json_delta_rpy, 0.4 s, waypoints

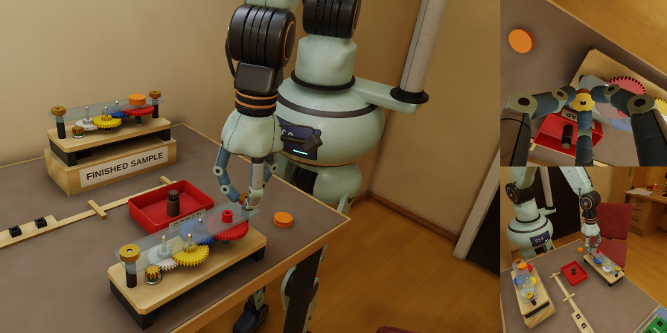R 456 132 106, 0 1 -100, 99 -17 0, 19, tips 0 -18 146, 15 9 146, -14 10 146. Base. Camera 902 434 452, -73 -49 -48, -60 80 10

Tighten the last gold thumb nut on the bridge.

{"arm": {"position": {"x": -1.1, "y": -0.7, "z": 1.2}, "rotation": {"roll": -0.5, "pitch": 0.0, "yaw": -53.4}, "grip": 0.03, "thumb": {"thumb_x": 0.0, "thumb_y": 10.2, "thumb_z": -4.6}, "index": {"index_x": -12.9, "index_y": -7.2, "index_z": -6.2}, "middle": {"middle_x": 11.0, "middle_y": -11.9, "middle_z": -7.0}}, "base": {"forward": -0.1, "left": 0.1, "turn_left": 0.0}}
